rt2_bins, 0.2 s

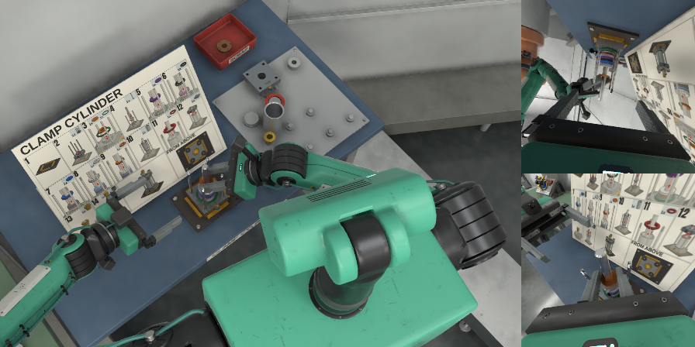R 478 14 109, 45 69 -57, 84 -54 0, 30. L 464 134 138, 26 -94 -21, 96 26 0, 110. Base. Camera -90 230 1436, 36 -22 -91, -46 -89 4

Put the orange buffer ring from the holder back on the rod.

0 128 128 125 128 128 128 194 128 128 128 128 128 128 1 128 128 128
